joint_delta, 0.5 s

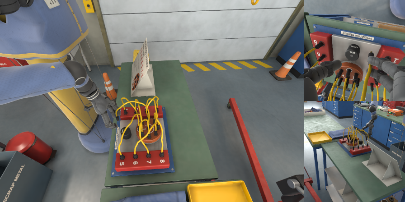R joints 79 76 -110 137 -56 -43 28, 517 -401 165, 38 -4 -92, -32 93 -17, 61, tips 0 -42 168, 15 41 170, -15 42 170. Torso joints 933. Base. Camera 793 -788 808, -13 65 -75, 98 18 -1

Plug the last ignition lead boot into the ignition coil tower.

R535447482484366456799499t500500499i500501500m500499500 T501 B500500500
